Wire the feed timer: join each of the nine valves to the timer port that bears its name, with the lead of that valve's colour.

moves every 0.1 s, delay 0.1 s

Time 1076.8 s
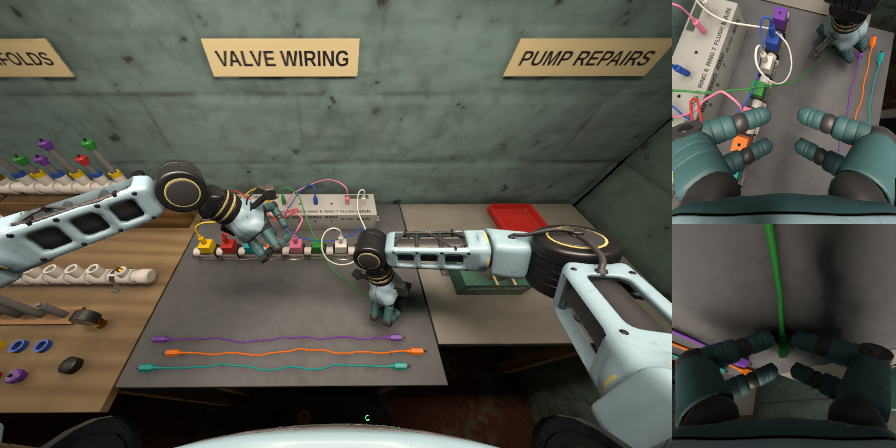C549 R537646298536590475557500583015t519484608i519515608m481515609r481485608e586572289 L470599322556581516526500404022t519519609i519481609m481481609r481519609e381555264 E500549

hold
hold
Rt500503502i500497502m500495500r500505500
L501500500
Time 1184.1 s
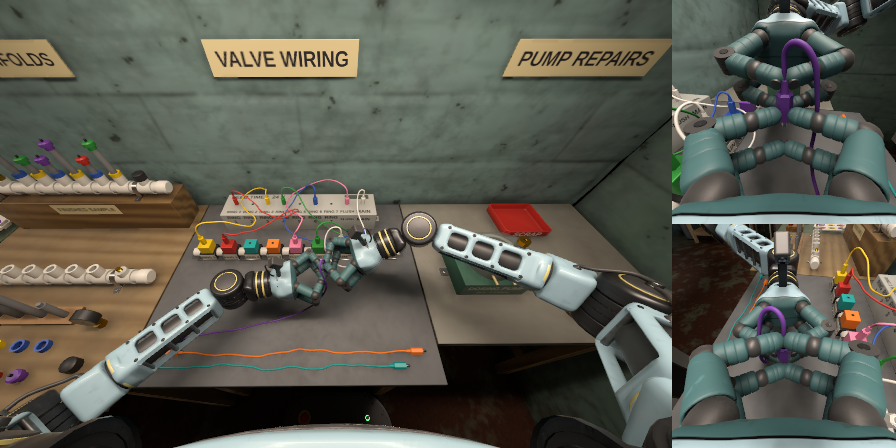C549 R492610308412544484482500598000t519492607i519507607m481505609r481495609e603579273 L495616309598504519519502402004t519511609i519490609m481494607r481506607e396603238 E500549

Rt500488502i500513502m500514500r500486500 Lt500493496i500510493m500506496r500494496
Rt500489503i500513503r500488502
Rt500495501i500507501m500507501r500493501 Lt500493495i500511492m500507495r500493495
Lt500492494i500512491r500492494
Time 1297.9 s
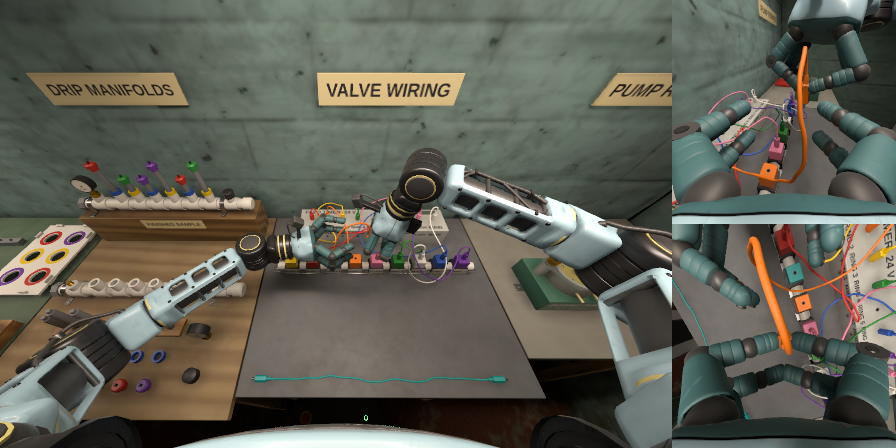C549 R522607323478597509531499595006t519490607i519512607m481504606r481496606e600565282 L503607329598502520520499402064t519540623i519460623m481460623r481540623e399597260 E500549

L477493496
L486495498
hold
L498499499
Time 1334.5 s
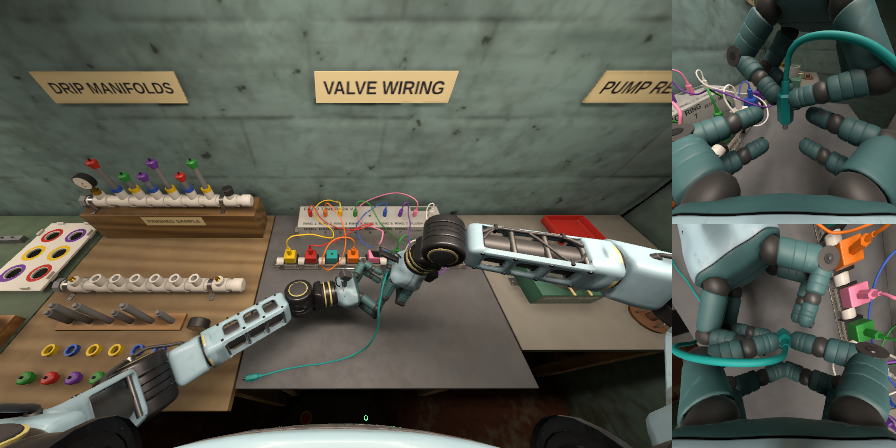C549 R532627308479597512533496594006t519490606i519512607m481504610r481496610e612562270 L531630310598502518518499402037t519527611i519474610m481475611r481525610e418612254 E500549

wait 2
R499499499
hold
L498499499
L495499498
R500499499 L489498498
L481495497
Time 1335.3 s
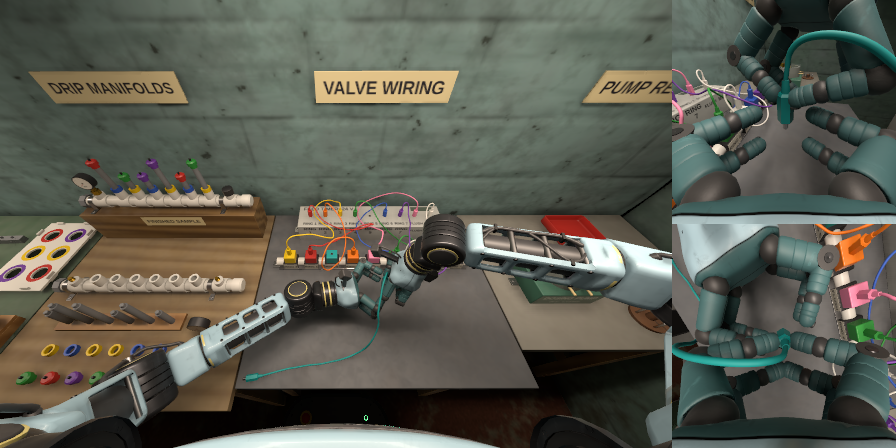C549 R532627308479597512533496594006t519490606i519512607m481504610r481496610e612562270 L530630310598502518518499402037t519527611i519473611m481474611r481527611e417611253 E500549

R499498501 L470489498
R499496503500502500500 L460481498
R498491511500505500500 L453475500500500501500e457478497
R497484521500510500500 L451471502499500504500e452469501
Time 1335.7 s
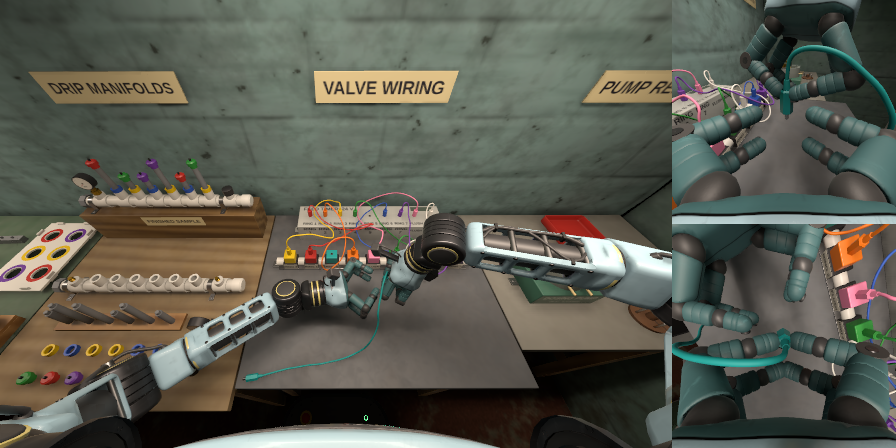C549 R532626309479597512534496594006t519490606i519512607m481504610r481496610e612561271 L521626309598503518518499402037t519527611i519473611m481474611r481527611e407608251 E500549

R496477533500515499500 L452473504498500509500e451460508
R495471543500520499500 L455478506497499514500e453451515
R495469550500523500500 L459485508496499519500
R495471554500524500500e477489525 L461489509496499522500
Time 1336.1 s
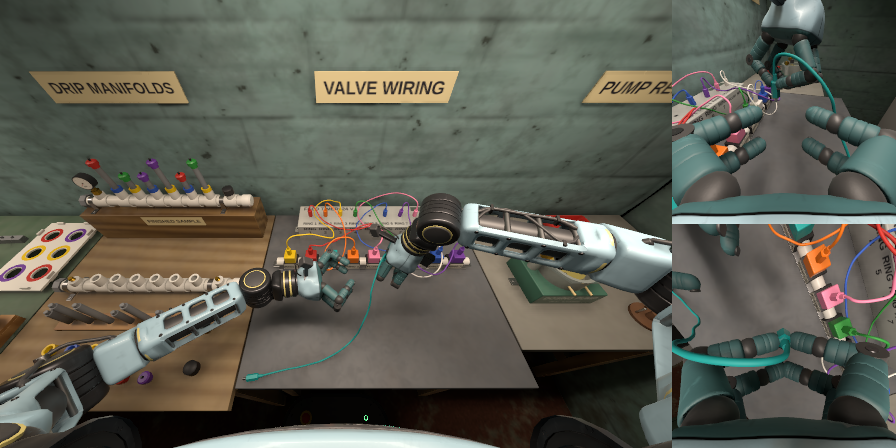C549 R531619320482597515550496587006t519490606i519512607m481504610r481496610e608559277 L506619311597514519519499402037t519527611i519473611m481474611r481527611e392593255 E500549

R497480557501522500500e473491526 L462491510495498523500
R499492559501520500500 L462492511495498524500
R501505560501517500500 L462492511495497524500
R504516561501515500500 L462492512495497525500
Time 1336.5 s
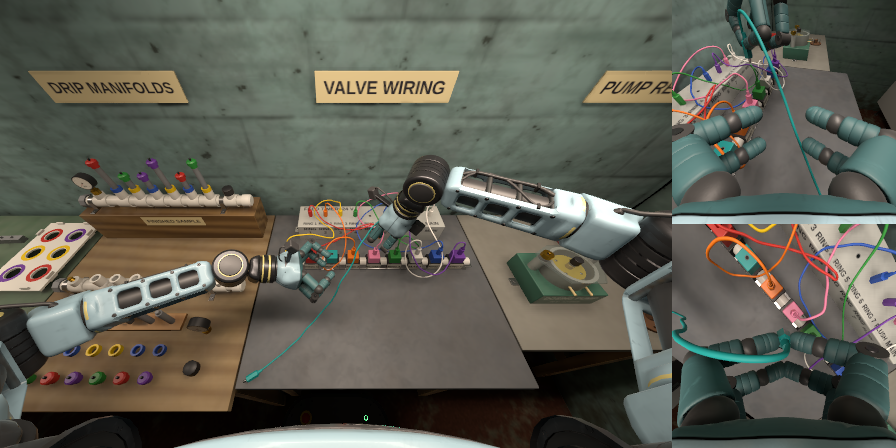C549 R530614338486597518569497572006t519490606i519512607m481504610r481496610e599557285 L494616314590539519521499402037t519527611i519473611m481474611r481527611e383574261 E500549

R505523561501514500500 L463492512494497525500
R506527562501513500500 L463493512494498525500
R505529558501512500500 L464493511494498525500
R504531551502510499500 L466494510495498524500
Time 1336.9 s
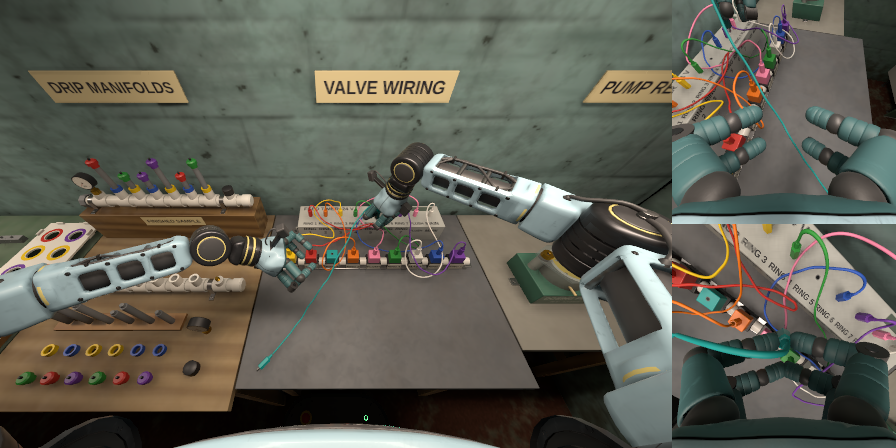C549 R531620359489597519579497561006t519490606i519512607m481504610r481496610e586561291 L481615318576563518524499403037t519527611i519473611m481474611r481527611e381564261 E500549

R503531540502508499500 L471494509496498521500
R502532528502505499500 L477495507496498517500
R501529517 L485496504497499512500
R501525509
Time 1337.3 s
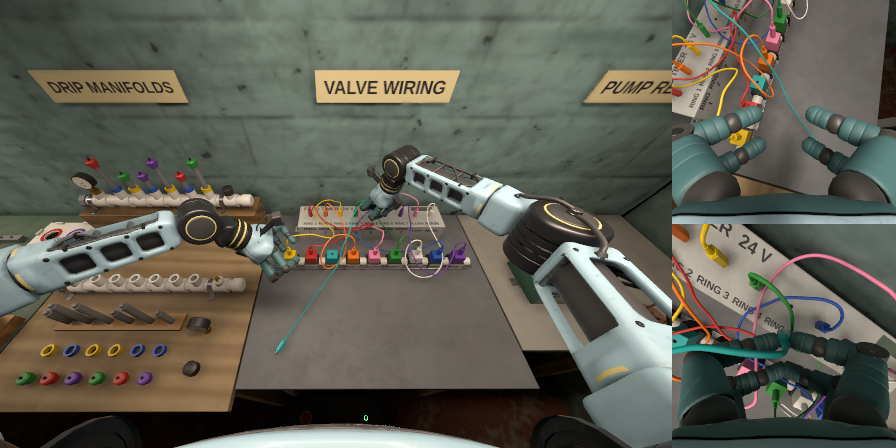C549 R532630372491597520584497554006t519490606i519512607m481504610r481496610e575566294 L472614321560579516526500403037t519527611i519473611m481474611r481527611e381560263 E500549

R501517504
R501510501501501500500 L500499499
R500504499e496499501
hold
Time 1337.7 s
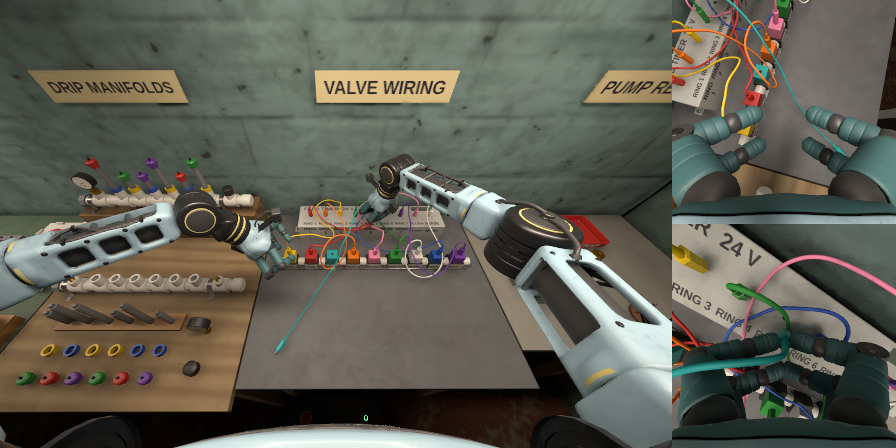C549 R532636373491597521585496553006t519490606i519512607m481504610r481496610e572568295 L470613321556581515526500404037t519527611i519473611m481474611r481527611e381560263 E500549

hold
hold
hold
hold
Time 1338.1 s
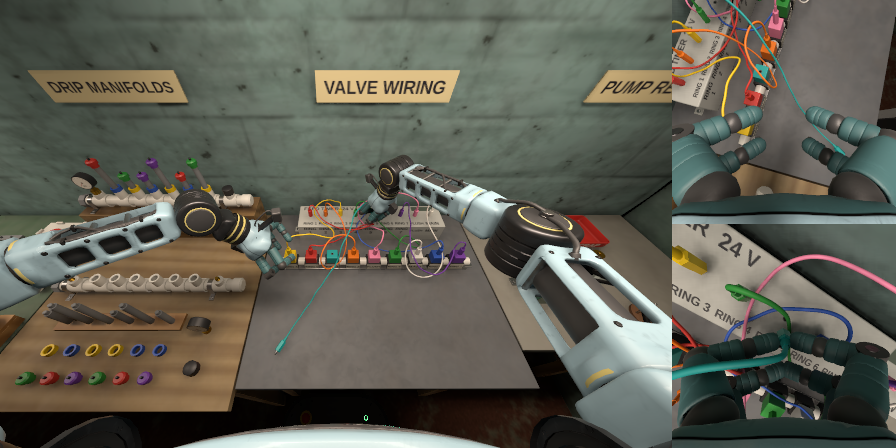C549 R532636374491597521585496553006t519490606i519512607m481504610r481496610e572567295 L470613321556581515526500403037t519527611i519473611m481474611r481527611e381560263 E500549

hold
L502500499
R502499498 L503500498
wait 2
L501499499
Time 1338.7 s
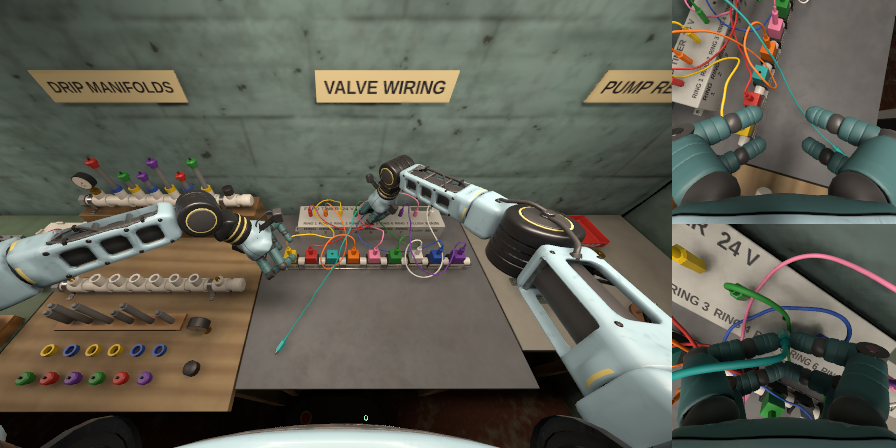C549 R532636373491597521585496553006t519490606i519512607m481504610r481496610e572567295 L471613321556581515526500403037t519527611i519473611m481474611r481527611e381560263 E500549

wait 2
R500499499501496500500
R499499499501493499500
R498501499501492499500
R498504499501493499500
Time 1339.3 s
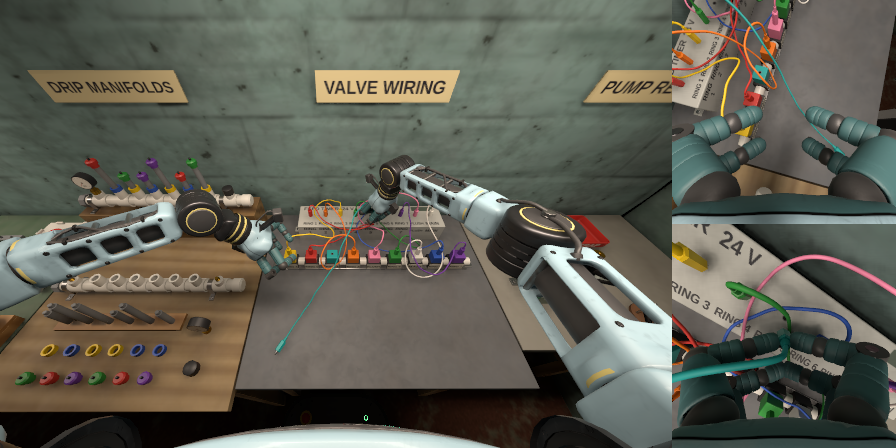C549 R532636374491597522583495556006t519490606i519512607m481504610r481496610e572567295 L471613321556581515526500403037t519527611i519473611m481474611r481527611e381560263 E500549

R498505501
R499506503501497500500
R500504506
R500502508
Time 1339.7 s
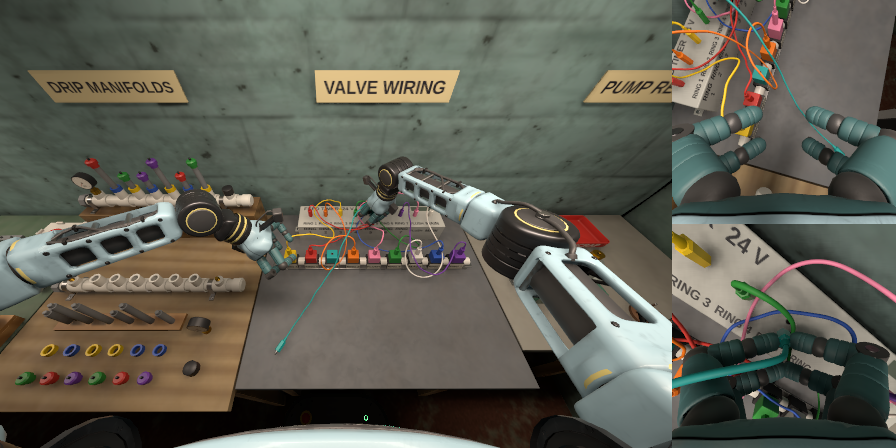C549 R531638374490597522579494561006t519490606i519512607m481504610r481496610e570568295 L471613321556581515526500403037t519527611i519473611m481474611r481527611e381560263 E500549

R500500507
R501500505
hold
hold
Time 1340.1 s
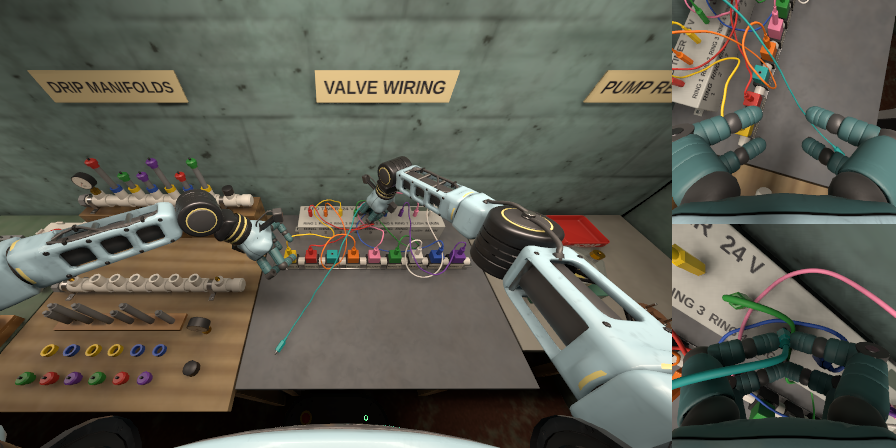C549 R531638377490597522579494561006t519490606i519512607m481504610r481496610e566568296 L471613321556581515526500403037t519527611i519473611m481474611r481527611e381560263 E500549

R501499499
hold
hold
R500499499500503500500
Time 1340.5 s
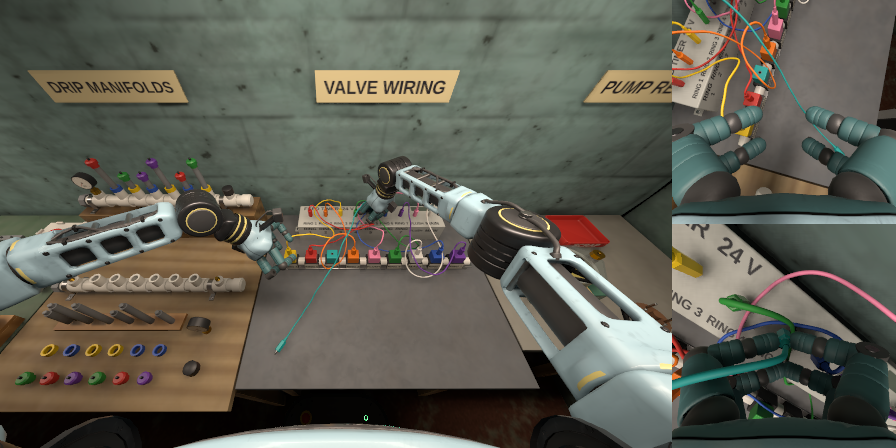C549 R531638377490597522579494561006t519490606i519512607m481504610r481496610e566568296 L471613321556581515526500403037t519527611i519473611m481474611r481527611e381560263 E500549

R500499498500507500500
R499499498500511499500
R499499497500514499500
R499501497501513500500
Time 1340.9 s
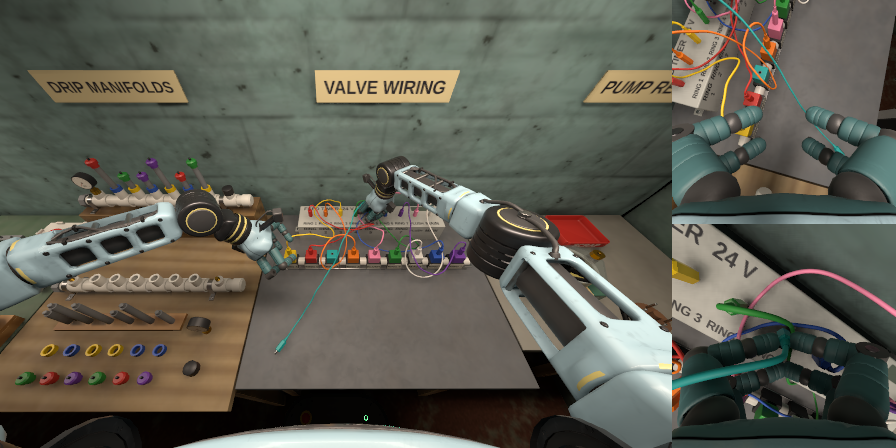C549 R531638377493597523585494553006t519490606i519512607m481504610r481496610e565568296 L471613321556581515526500403037t519527611i519473611m481474611r481527611e381560263 E500549

R500503498501510500500
R501506498500506500500
R501507498
R501507498
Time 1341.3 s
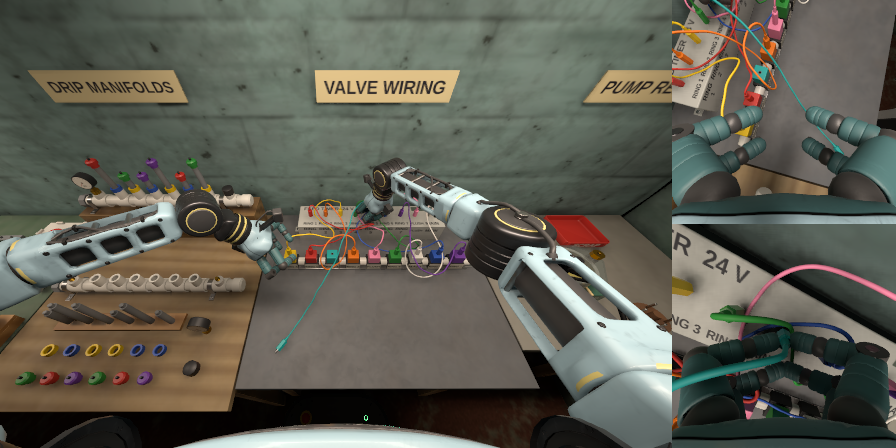C549 R531640377495597524589494545006t519490606i519512607m481504610r481496610e564569296 L471613321556581515526500403037t519527611i519473611m481474611r481527611e381560264 E500549

R501507498
hold
R501506498500500500500
hold
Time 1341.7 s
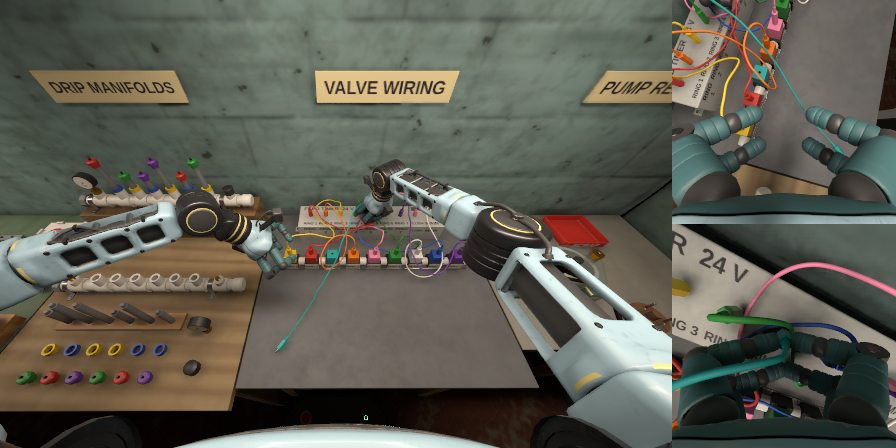C549 R531640378495597524589493545005t519490605i519512607m481504610r481496610e564569296 L471613321557581515526500403037t519527611i519473611m481474611r481527611e382560264 E500549

hold
hold
R502507498
R502510498
R502514498
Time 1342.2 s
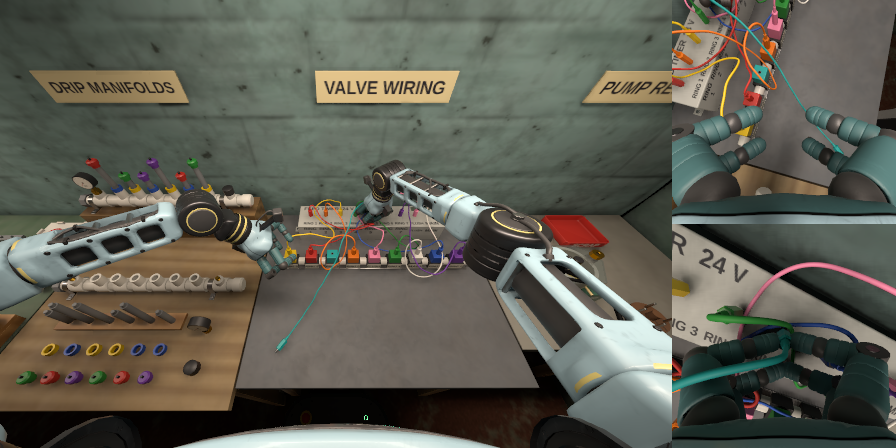C549 R531641378495597525589493544005t519490605i519512607m481504610r481496610e564569296 L471613321557581515526500403037t519527611i519473611m481474611r481527611e382560264 E500549

R502516498 L501500500
R502516498
R502513499
hold
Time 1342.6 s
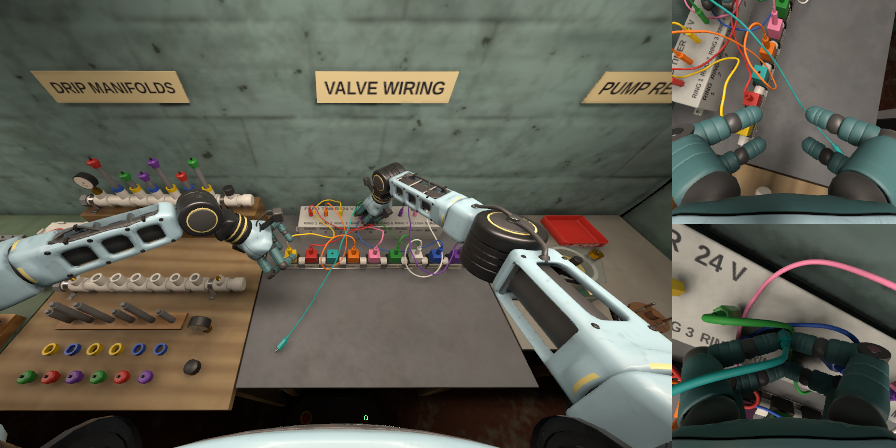C549 R531642379495597526589493545005t519490605i519512606m481504610r481496610e563570297 L471613322557581515526500403037t519527611i519473611m481474611r481527611e382560265 E500549

R502512499
R502508498
R502504498
R502500498
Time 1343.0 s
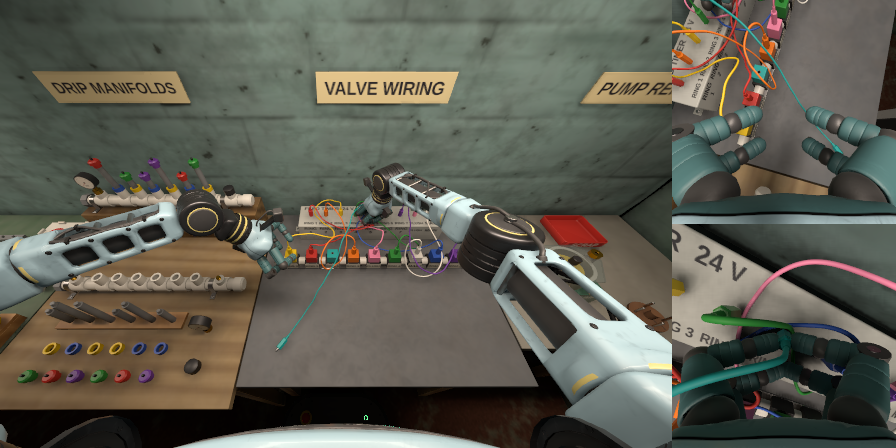C549 R531642379495597525589493545005t519490605i519512606m481504610r481496610e563570297 L471613322557581515526500403037t519527611i519473611m481474611r481527611e382560265 E500549

R502498498
R502497498
hold
hold
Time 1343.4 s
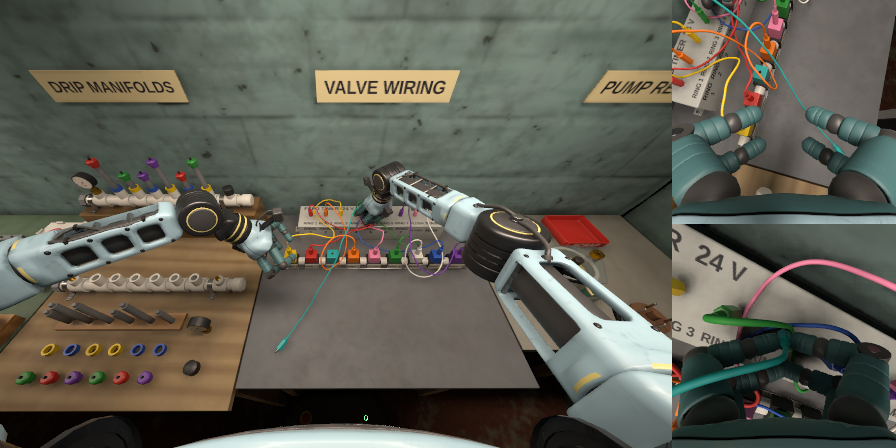C549 R531641377495597524589493545006t519490605i519512606m481504610r481496610e564570295 L471613321557581515526500404037t519527611i519473611m481474611r481527611e382560264 E500549

hold
Rt500514488i500478477m500475468
Rt500509493i500483485m500482478r500518478
Rt500500499i500495496m500499492r500501492
R501499499t500492503i500506501m500513498r500487498
Rt500491504i500508502m500514500r500486500
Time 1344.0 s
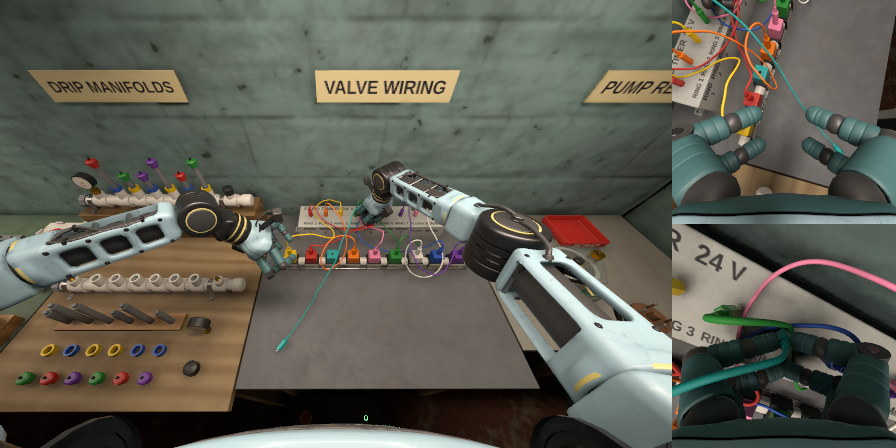C549 R531641377495597524589493545008t519488606i519512607m481506608r481494608e564570295 L471613321557581515526500403037t519527611i519473611m481474611r481527611e381560263 E500549

Rt500491504i500508503
Rt500496502i500505502
Rt500499500i500501501m500504501
Rt500501499m500503500
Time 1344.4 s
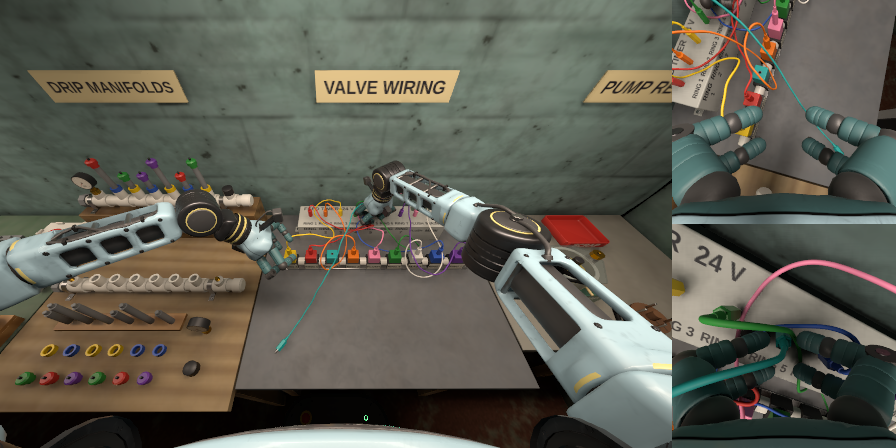C549 R531641377495597524589493545024t519480610i519520609m481518609r481482609e564570295 L471613321556581515526500403037t519527611i519473611m481474611r481527611e381560263 E500549

R501499498
Rm500502501
Rm500502501
hold
R501498498
R501495497
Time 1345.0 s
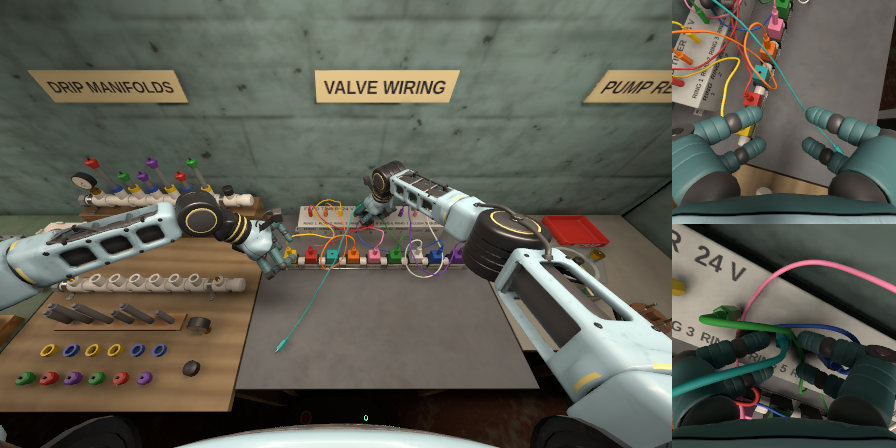C549 R531641377495597524589493545023t519480609i519519609m481520609r481481609e564570295 L471613321556581515526500403037t519527611i519473611m481474611r481527611e381560263 E500549

R501490495
R502483492m500500501
R504475487m500499500e525486500
R504467482t500501500
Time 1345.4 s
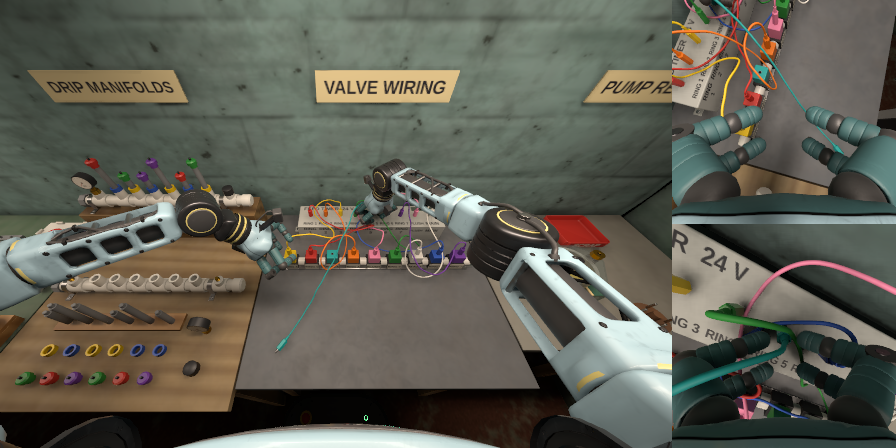C549 R531638376495597524589493545023t519480609i519519609m481520610r481481609e569568295 L471613321557581515526500403037t519527611i519473611m481474611r481527611e381560263 E500549

R505459477
R506452474
R506447474
R506445474499499500500
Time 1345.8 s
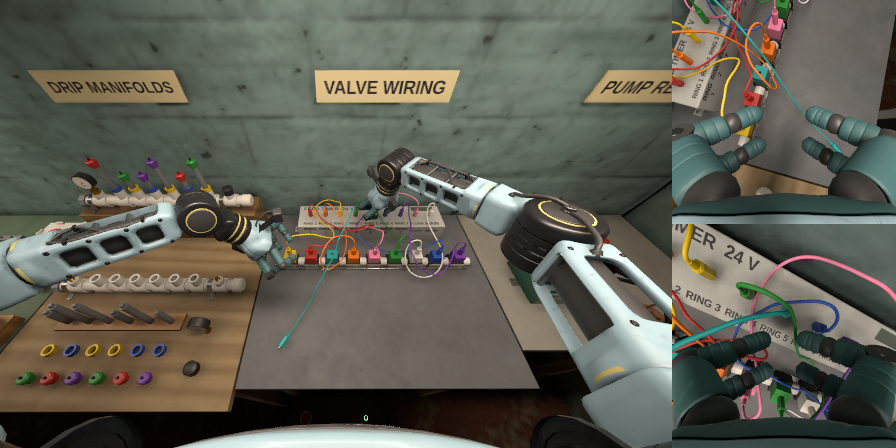C549 R532625369495597525589493545022t519481609i519519609m481520609r481481609e581561293 L471613321557581515526500403037t519527611i519473611m481474611r481527611e381560263 E500549

R505450471500496502500e530478490
R505460467501493503500
R505475461503488505500
R505489456504484507500
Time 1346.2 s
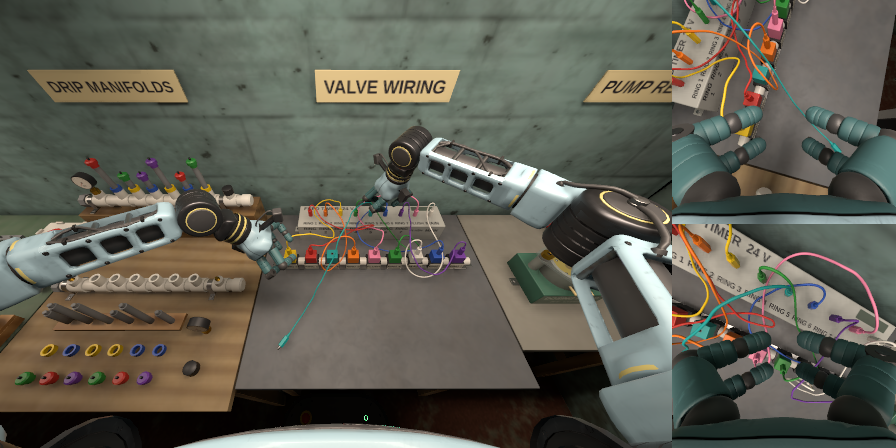C549 R534610360492596526587494549022t519481609i519519609m481520609r481481609e592555289 L471613321557581515526500403037t519527611i519473611m481474611r481527611e381560263 E500549

R504499453505480508500
R504505451505478509500
R504508450505477509500
R504508450505477509500
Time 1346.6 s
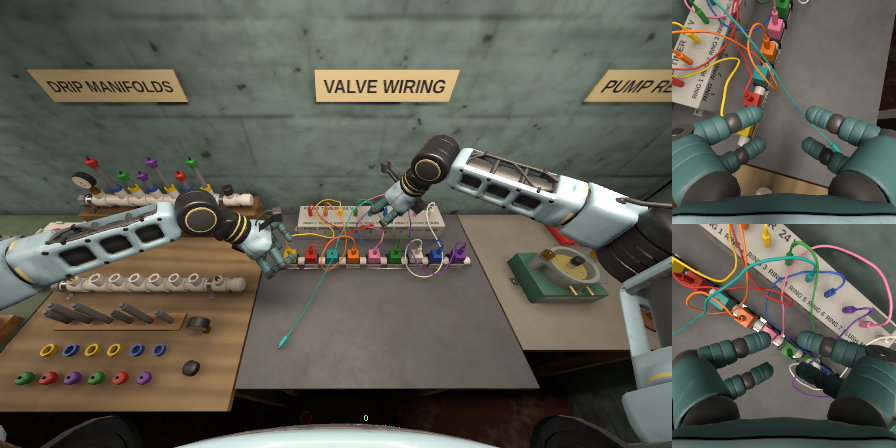C549 R534609346478593528575498566022t519481609i519519609m481520609r481481609e606557279 L471613321557581515526500403037t519527611i519473611m481474611r481527611e381560264 E500549

R503508452505478509500
R503508455505479509500
R502506463504483508500e521500469
R502504472503487506500
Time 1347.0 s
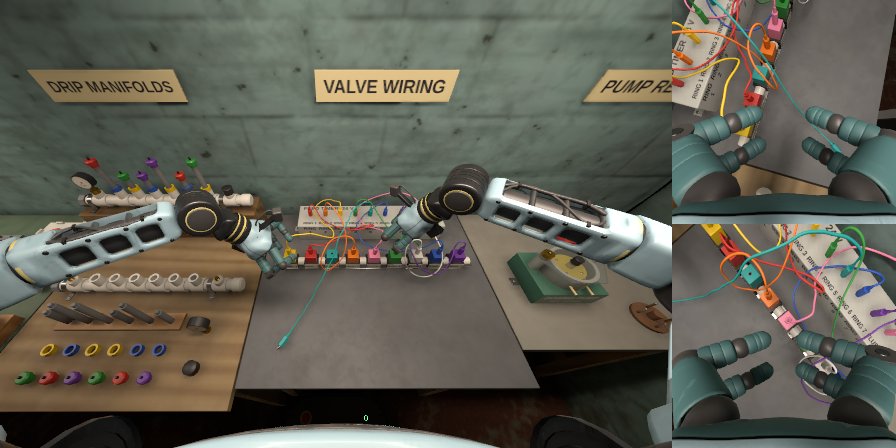C549 R535611331463589527558499582022t519481609i519519609m481520609r481481609e616559267 L471613321557581515526500403037t519527611i519473611m481474611r481527611e381560264 E500549

R501502483
hold
R500501496
hold
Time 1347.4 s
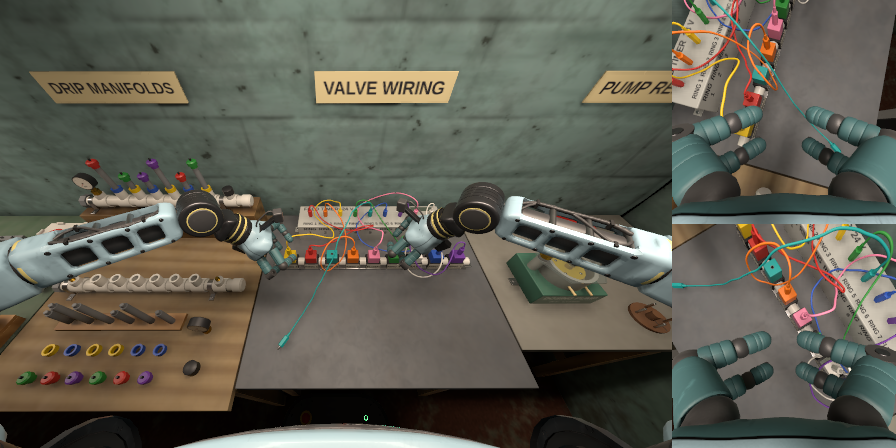C549 R535613326457587525551500586022t519481609i519519609m481520609r481481609e618559263 L471614321556581515526500403037t519527611i519473611m481474611r481527611e381560264 E500549

hold
hold
B498497500
B492487500
